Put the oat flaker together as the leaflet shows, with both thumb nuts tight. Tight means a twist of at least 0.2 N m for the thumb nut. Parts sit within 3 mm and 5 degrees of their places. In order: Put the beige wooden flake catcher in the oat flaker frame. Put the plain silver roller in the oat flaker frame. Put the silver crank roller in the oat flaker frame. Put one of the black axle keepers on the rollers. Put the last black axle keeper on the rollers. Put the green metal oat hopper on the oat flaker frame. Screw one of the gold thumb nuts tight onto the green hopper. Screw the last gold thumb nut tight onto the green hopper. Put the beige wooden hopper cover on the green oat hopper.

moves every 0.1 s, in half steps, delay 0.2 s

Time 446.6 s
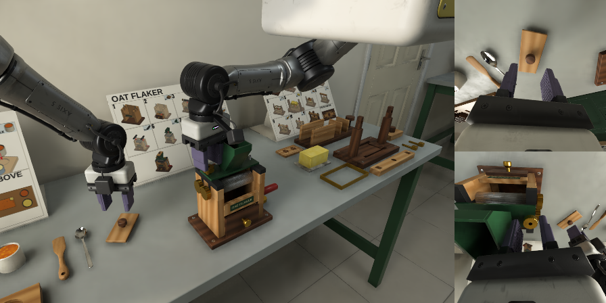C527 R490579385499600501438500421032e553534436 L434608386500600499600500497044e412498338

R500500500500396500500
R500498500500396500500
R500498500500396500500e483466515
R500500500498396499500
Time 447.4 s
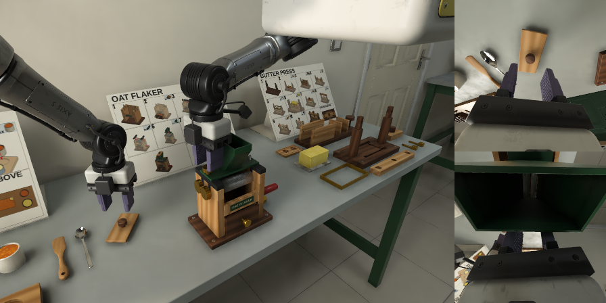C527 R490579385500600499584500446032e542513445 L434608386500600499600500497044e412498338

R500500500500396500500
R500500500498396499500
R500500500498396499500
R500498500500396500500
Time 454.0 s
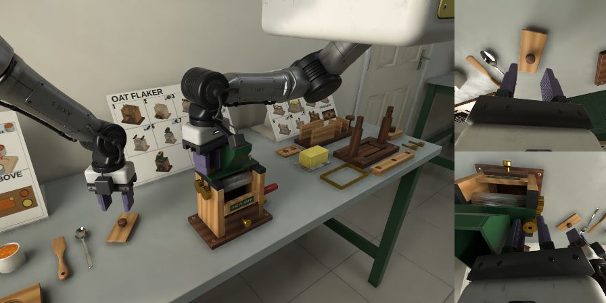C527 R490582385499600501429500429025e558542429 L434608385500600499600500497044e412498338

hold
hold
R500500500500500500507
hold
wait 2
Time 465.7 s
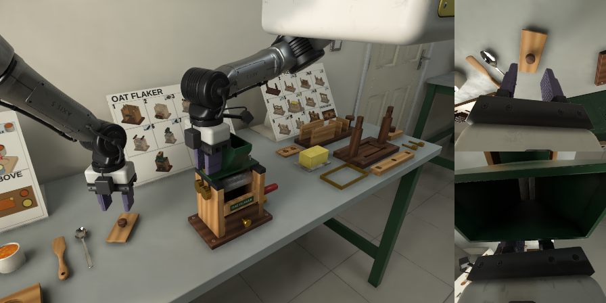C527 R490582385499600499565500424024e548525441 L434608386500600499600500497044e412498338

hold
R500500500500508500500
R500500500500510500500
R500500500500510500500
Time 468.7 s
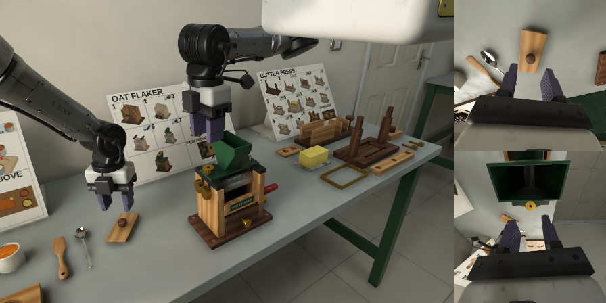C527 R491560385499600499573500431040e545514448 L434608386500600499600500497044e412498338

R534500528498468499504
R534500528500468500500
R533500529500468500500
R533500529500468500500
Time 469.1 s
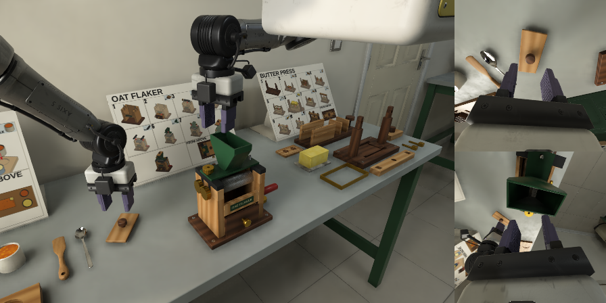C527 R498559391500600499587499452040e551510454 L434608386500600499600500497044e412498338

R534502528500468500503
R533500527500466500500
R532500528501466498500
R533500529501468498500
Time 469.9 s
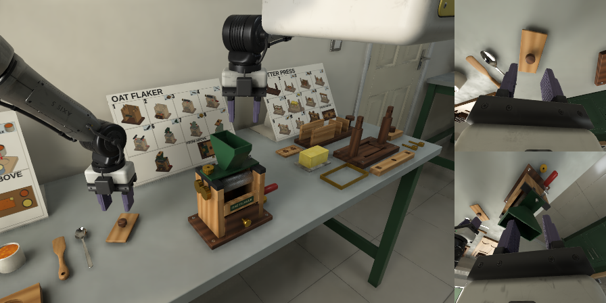C527 R512559403500600499600500499043e566502466 L434608386500600499600500497044e412498338

R534500528500468500500
R533502527500468500500
R531504525499468497500
R529506524501468498500
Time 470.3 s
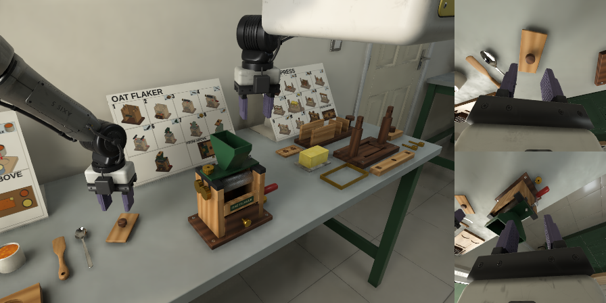C527 R519559409500600499597500524047e574497470 L434608386500600499600500497044e412498338

R526510522500468500500
R521530519500472500503
R517558518500480500500
R509578511500486500500
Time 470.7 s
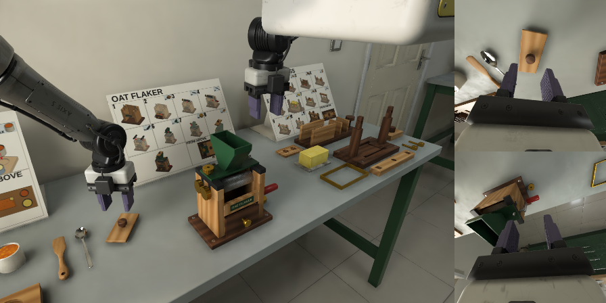C527 R525561415501600499589500546047e581495472 L434608386500600499600500497044e412498338

R502588504500488500496
R496590499500492500500
R496590499
R498580499500498500506
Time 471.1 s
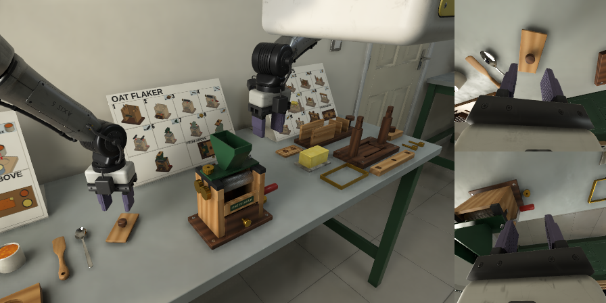C527 R527576417501600500583500555050e582501470 L434608386500600499600500497044e412498338

R498564499
R498546499
R498528499
R498514499
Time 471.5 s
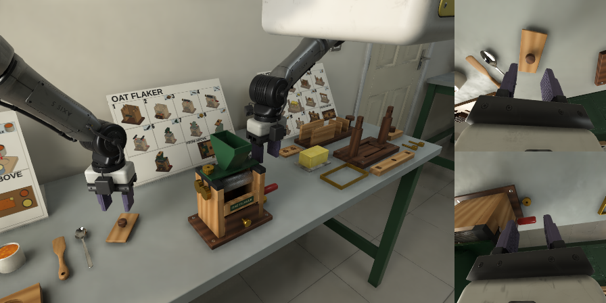C527 R526594416501600500582499557046e580512465 L434608386500600499600500497044e412498338

hold
hold
hold
R500502500
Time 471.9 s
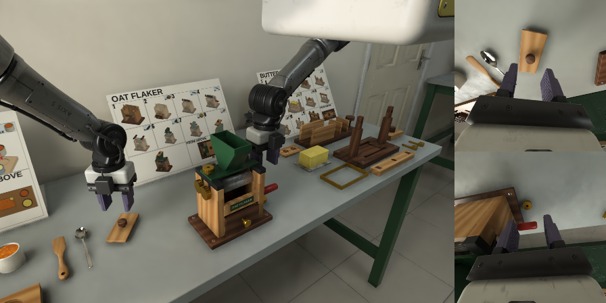C527 R526597416501600500582499557046e580513464 L434608386500600499600500497044e412498338

R500506500
R500508500
R500510500
R500512500
R501512498
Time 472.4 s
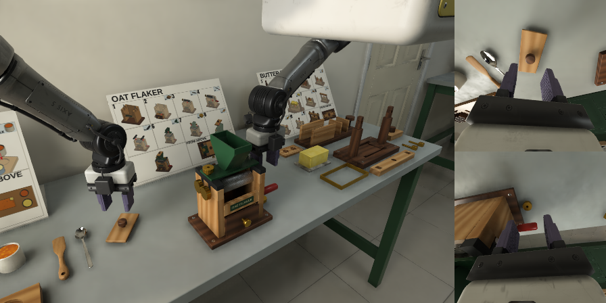C527 R526599416501600500582499557046e580514464 L434608386500600499600500497044e412498338

R500512500
R500510500
R500510500
R500512500
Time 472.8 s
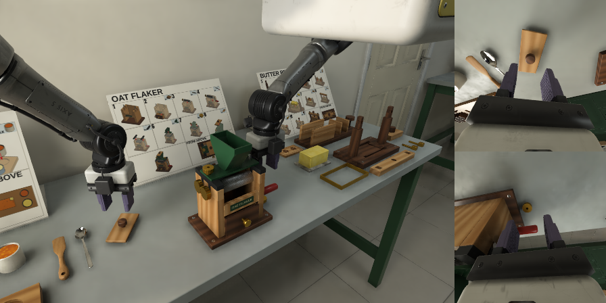C527 R526601416501600500582499557046e580515463 L434608386500600499600500497044e412498338

R500512500
R500510500
R500510500
R498512499
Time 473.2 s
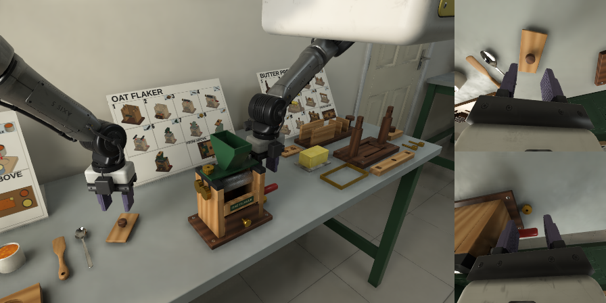C527 R526604416501600500582499557046e580517462 L434608386500600499600500497044e412498338

R498512499
R500510500
R502510501
R500512500
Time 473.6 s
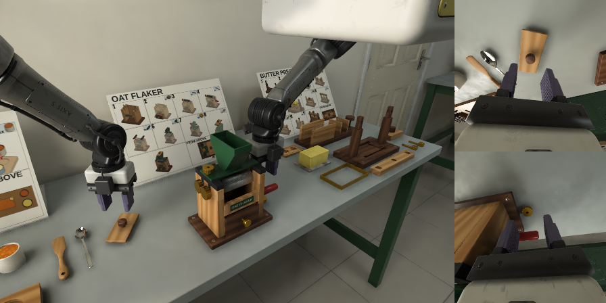C527 R526606416501600500582499557046e579518461 L434608386500600499600500497044e412498338

R500512500
R499512502
R500510500
R498510499
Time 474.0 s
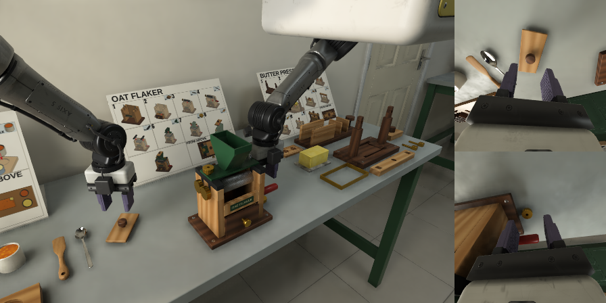C527 R526609416501600500582499557046e579519460 L434608386500600499600500497044e412498338

R500512500
R500512500
R500510500
R498510499
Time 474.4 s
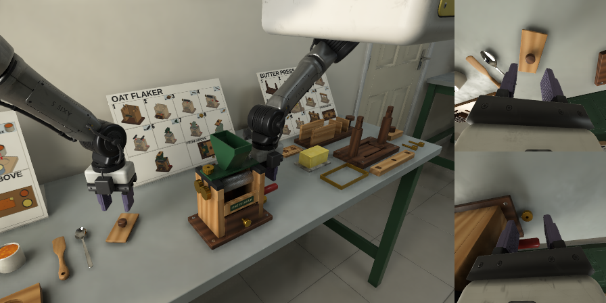C527 R526611416501600500582499557046e579521459 L434608386500600499600500497044e412498338

R500512500
R500512500
R500512500
R499512497
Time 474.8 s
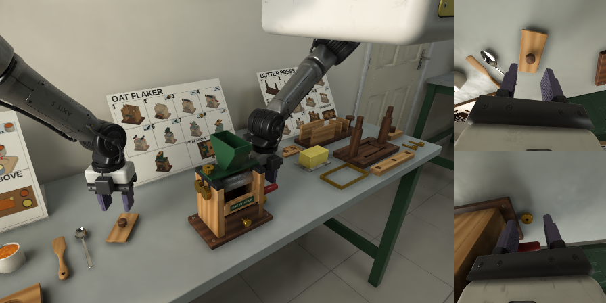C527 R526614416501600500582499557046e579522458 L434608386500600499600500497044e412498338

R499512497
R500510500
R500510500
R500510500
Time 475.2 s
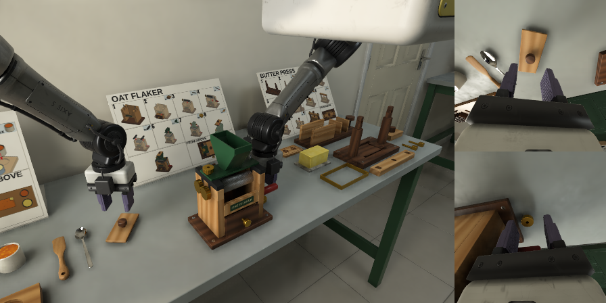C527 R526616416501600500582499557046e578523457 L434608386500600499600500497044e412498338

R500512500
R500512500
R500512500
R498510499
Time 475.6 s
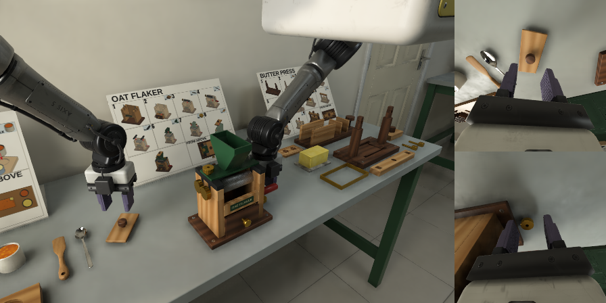C527 R526619416501600500582499557046e578525456 L434608386500600499600500497044e412498338

R500508500
R500506500
hold
hold
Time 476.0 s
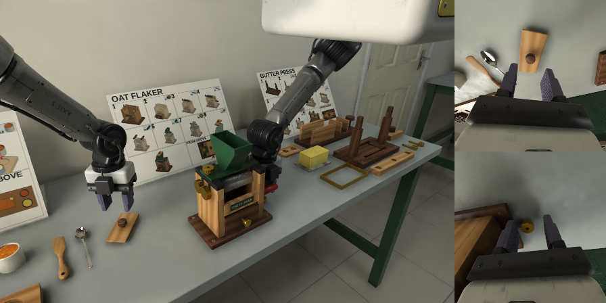C527 R526621416501600500582499557046e578526455 L434608386500600499600500497044e412498338

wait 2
R500500500
R500502500
R500506500
R501506498
R501506498
hold
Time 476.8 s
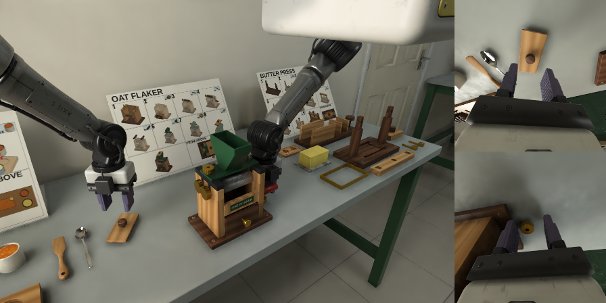C527 R526622416501600500582499557046e578526455 L434608386500600499600500497044e412498338

R500504500
R500506500
R500506500
R500504500
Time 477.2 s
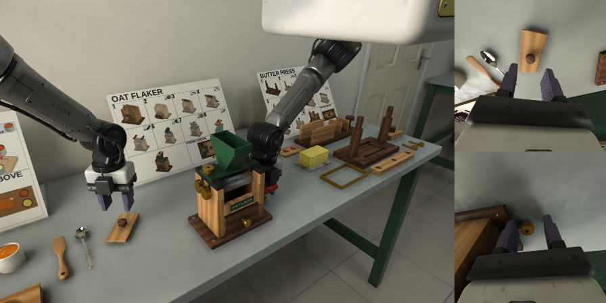C527 R526623416501600500582499557046e577527454 L434608386500600499600500497044e412498338

R500500500
hold
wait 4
R500500500500500500497
hold
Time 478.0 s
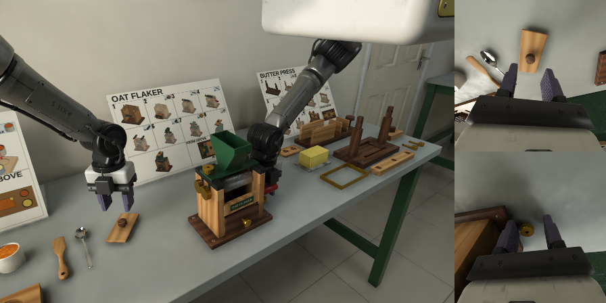C527 R526623416501600500582500557046e577527454 L434608386500600499600500497044e412498338

R502498501
hold
R500500500500502500497
R500500500500500500497
R500500500500500500500
hold
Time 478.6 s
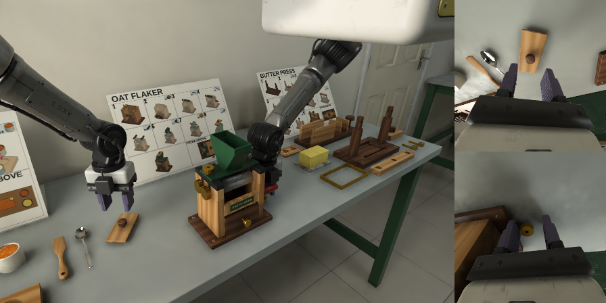C527 R526623416501600500583500556040e578527455 L434608386500600499600500497044e412498338

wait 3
R500502500
R500504500
R500504500
hold
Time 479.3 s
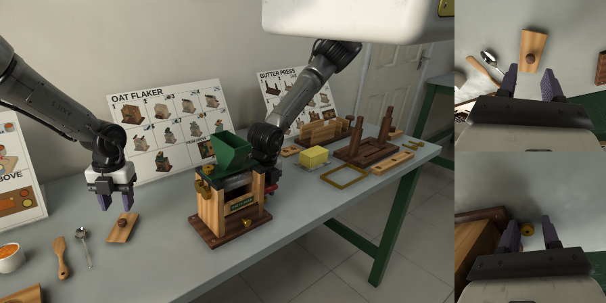C527 R526623416501600500583500556040e578527454 L434608386500600499600500497044e412498338

R500502500
hold
hold
R500500500500500500496
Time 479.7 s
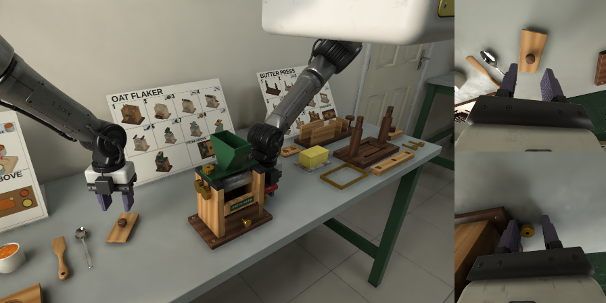C527 R526623416501600500583500556040e578527454 L434608386500600499600500497044e412498338

hold
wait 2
R502500501500500500496
hold
R500500500500500500496
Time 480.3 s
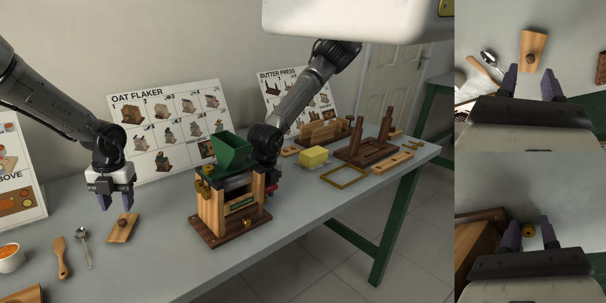C527 R526623416501600500583500556033e578527454 L434608386500600499600500497044e412498338

hold
R500500500500500500496
hold
R500500500500500500496
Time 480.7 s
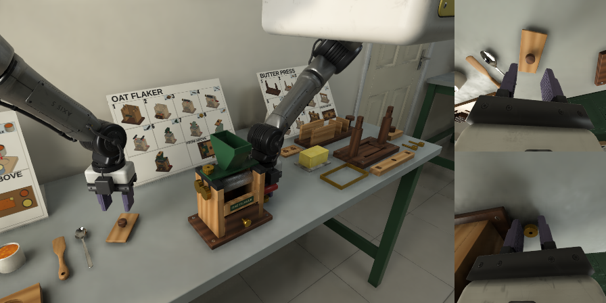C527 R526623416501600500583500556025e578527454 L434608386500600499600500497044e412498338

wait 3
R500500500500500500506
hold
hold
R500498500
R500496500
R501492503
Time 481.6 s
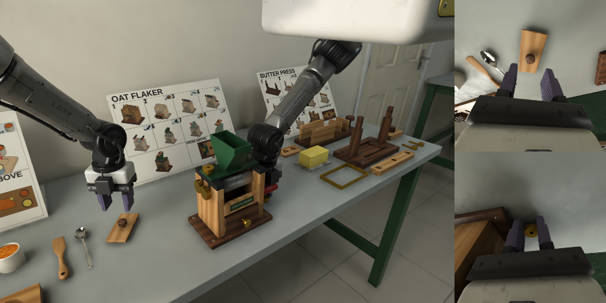C527 R526623416501600500583500556025e578527454 L434608386500600499600500497044e412498338

R501488503
R501478503500502500500
R502468504
R506456506
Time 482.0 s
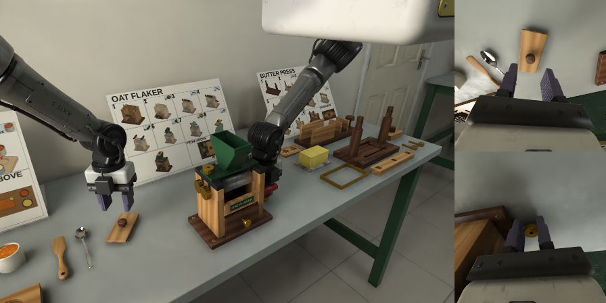C527 R526621416501600500583500556025e578526456 L434608386500600499600500497044e412498338

R506446506
R503438507
R504436505
R502434504
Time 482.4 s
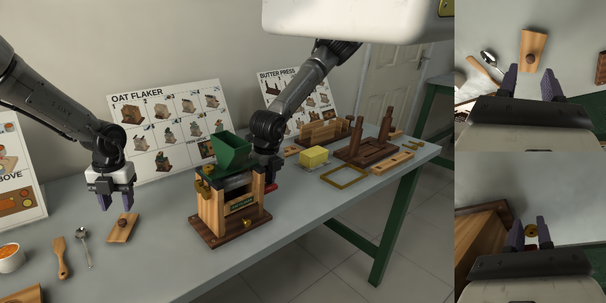C527 R527611417501600500583500556025e581519461 L434608386500600499600500497044e412498338

R502432501
R498430499
R498430499
R501432498
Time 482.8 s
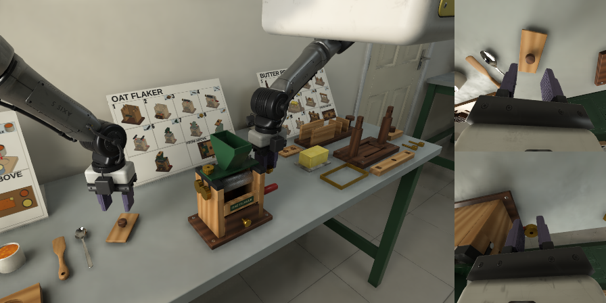C527 R527596418501600500583500556025e583512465 L434608386500600499600500497044e412498338

R499432497
R494432494
R489436488
R476456475
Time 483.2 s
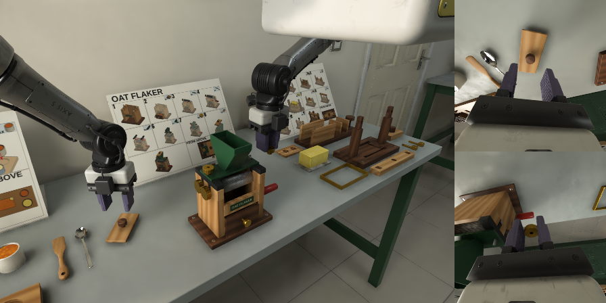C527 R527581417501600500583500556025e583504469 L434608386500600499600500497044e412498338

R461476462
R455492456
R457502460
R466508468
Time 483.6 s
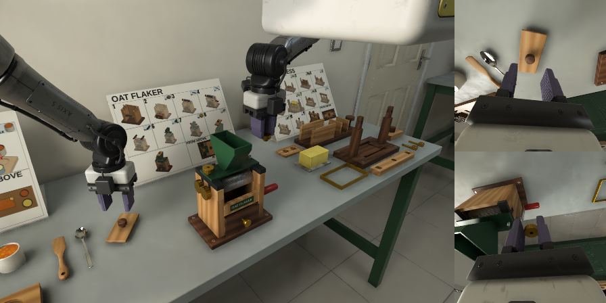C527 R521572411501600500583499556025e573504467 L434608386500600499600500497044e412498338

R475508476
R483508486
R488506492
hold
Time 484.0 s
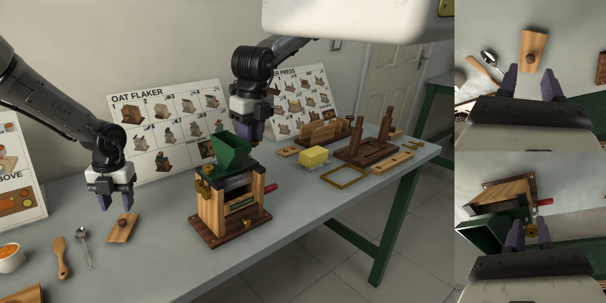C527 R515574405501600500583499556025e567506464 L434608386500600499600500497044e412498338

hold
hold
hold
hold
R500500500
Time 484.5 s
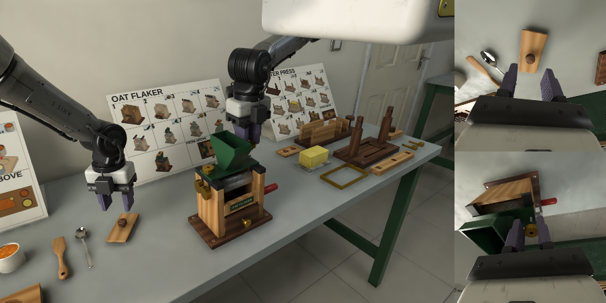C527 R513575404501600500583500556025e566507463 L434608386500600499600500497044e412498338

R500502500
R500506500
R501508498
R499508497
R499508497
R500508500
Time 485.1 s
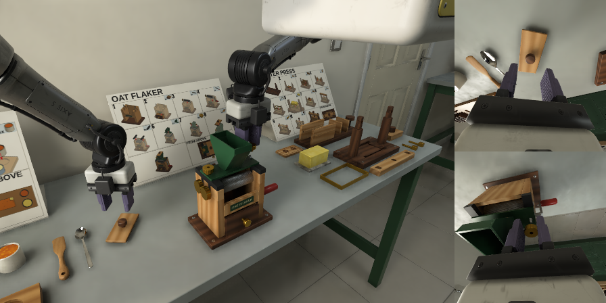C527 R513576404501600500583500556025e566508463 L434608386500600499600500497044e412498338

R502506501
R500504500
R500504500
R500506500
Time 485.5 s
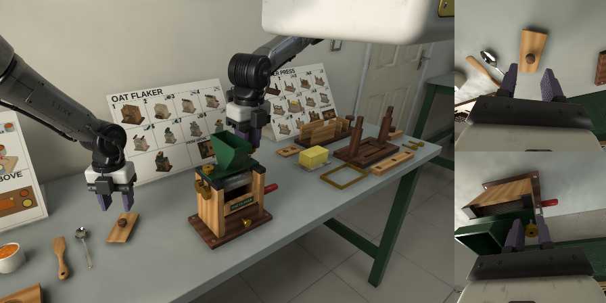C527 R513578404501600500583500556025e566509462 L434608386500600499600500497044e412498338

hold
R500504500
R497504501
R498504499
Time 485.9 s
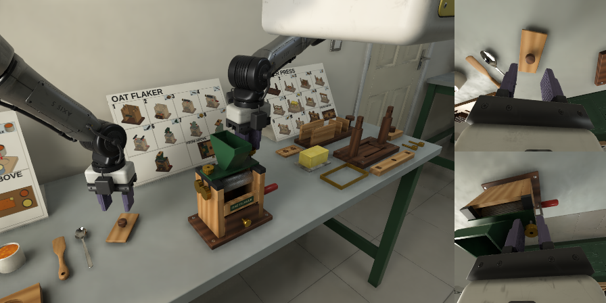C527 R513579404501600500583499556025e566509462 L434608386500600499600500497044e412498338

R500504500
R500504500
R500504500
R500504500
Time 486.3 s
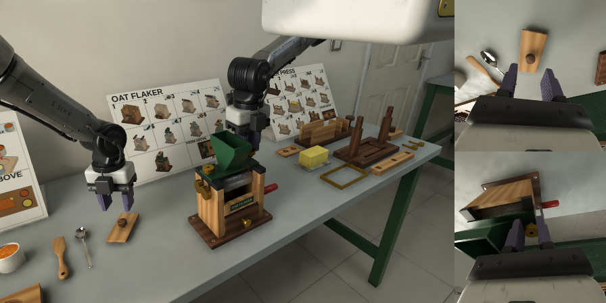C527 R513580404501600500583499556025e566510462 L434608386500600499600500497044e412498338

R500504500
R500504500
R500504500
R500504500
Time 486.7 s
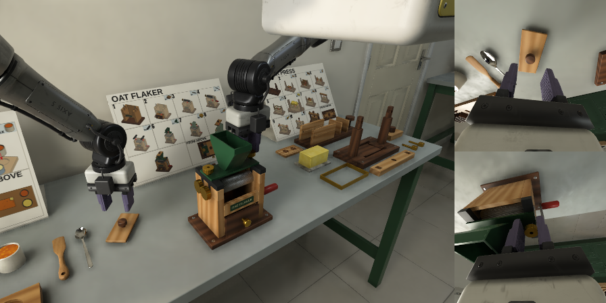C527 R513581404501600500583499556025e566510462 L434608386500600499600500497044e412498338

R500500500
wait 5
R501500498500502500500
R501500498500508500500
R503500499500518500500
R503502499500528500500
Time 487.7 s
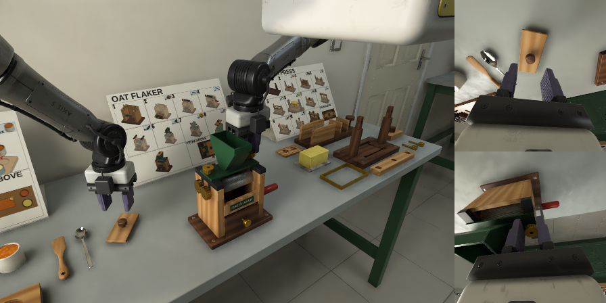C527 R513581404501600500584499554025e566511461 L434608386500600499600500497044e412498338

R504502501500536500500
R504502501500538500500
R504502501500538500500
R504502501500538500500
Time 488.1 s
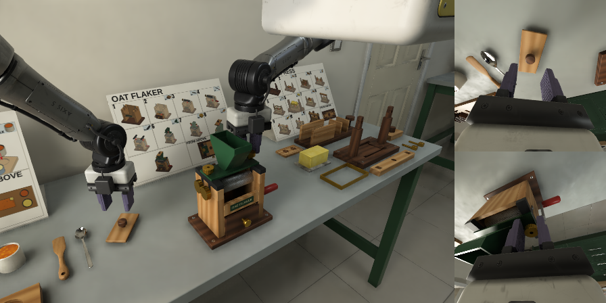C527 R514581404501600500595499532025e569514461 L434608386500600499600500497044e412498338

R504500501500538500500
R506500499500538500500
R504500498500538500500
R504502498500538500500
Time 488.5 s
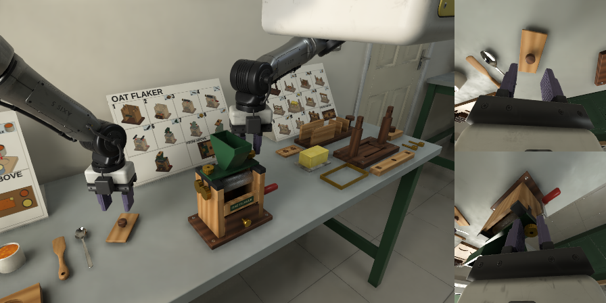C527 R515581404501600500600499507025e571516460 L434608386500600499600500497044e412498338

R504502498500538500500
R504502498500538500500
R504500498500538500500
R504500498500538500500
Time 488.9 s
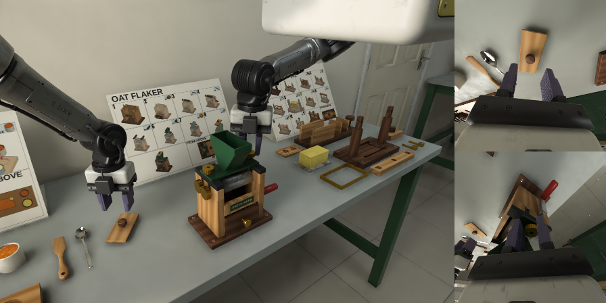C527 R515581404500600500597499475025e575521458 L434608386500600499600500497044e412498338

R504502498500536500500
R504502498500538500500
R505502496500538500500
R505500496500538500500
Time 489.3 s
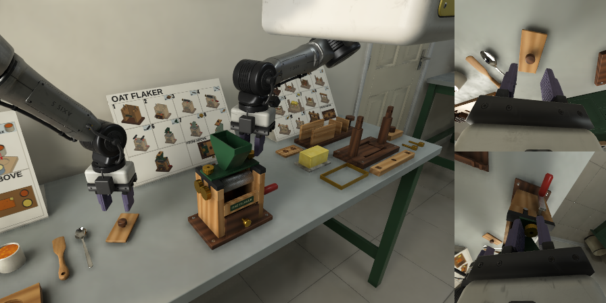C527 R516581404500600500586500449025e578524456 L434608386500600499600500497044e412498338

R503500495500538500500
R503502495500536500500
R503502495500536500500
R503502495500538500500
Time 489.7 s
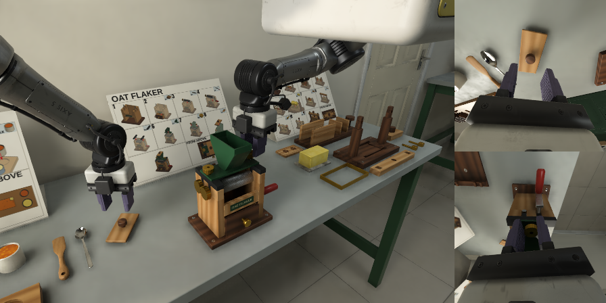C527 R517581403500600500568500427025e581528454 L434608386500600499600500497044e412498338

R503500495500538500500
R503500495500538500500
R503502495500538500500
R503502495500536500500
